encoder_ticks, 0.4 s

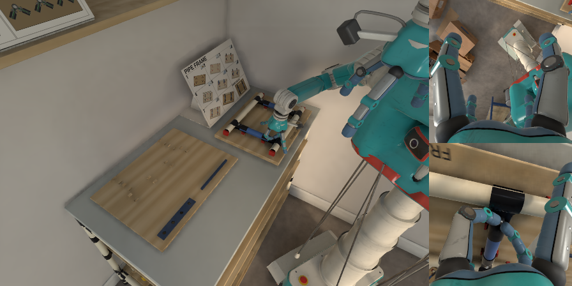R joints -36 45 14 131 44 -92 13, 168 -480 848, 3 -6 -100, 100 -5 4, 5, tips 0 -9 111, 92 0 112, 0 9 112, -95 0 110. L joints 132 19 -76 41 -57 115 -31, 417 -17 1390, 0 0 -100, 0 -100 0, 126, tips 0 73 123, 73 0 123, 0 -73 123, -73 0 123. Torso joints 523. Base. Camera 770 129 1616, -33 -64 -70, -89 45 0
1640,2565,2203,3542,2549,1004,2199,5,0,-9,111,92,0,112,0,9,112,-95,0,110,3550,2259,1183,2518,1403,3353,1699,126,0,73,123,73,0,123,0,-73,123,-73,0,123,523,0,0,2048

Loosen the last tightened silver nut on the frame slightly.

1639,2571,2199,3540,2552,1010,2183,0,0,-4,108,93,0,111,0,2,106,-92,0,111,3550,2257,1183,2516,1403,3354,1698,126,0,73,123,73,0,123,0,-73,123,-73,0,123,523,0,0,2048
